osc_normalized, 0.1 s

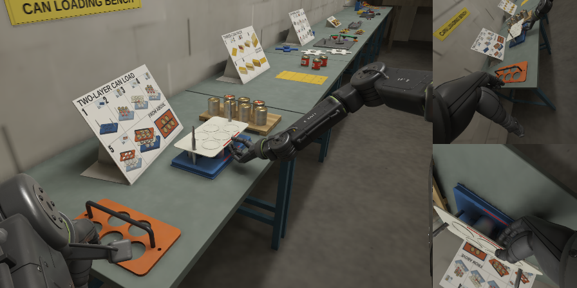R 640 -355 76, 96 -18 21, 22 2 -98, 18, tips 13 24 105, 20 54 105, 6 55 105, -8 34 54, -19 34 49. L 502 325 241, 0 0 -100, -67 74 0, 81, tips 13 10 103, 18 -89 104, 3 -90 105, -11 -90 102, -24 -88 86. Base. Camera 223 474 587, 44 -76 -49, -87 -50 -1

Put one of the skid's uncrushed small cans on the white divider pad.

[-0.088, 0.007, 0.024, 0.070, 0.026, -0.090, 0.53, 0.000, 0.000, 0.000, 0.000, 0.000, 0.000, 0.000, 0.000, 0.000, 0.000, 0.000, 0.000, 0.000, 0.000, 0.000, 0.000, 0.000, 0.000, 0.000, 0.000, 0.000, -1.00, 0.000, 0.000, 0.000, 0.000, 0.000, 0.000, 0.000, 0.000, 0.000, 0.000, 0.000, 0.000, 0.000, 0.000, 0.000, 0.000, 0.000, 0.000]
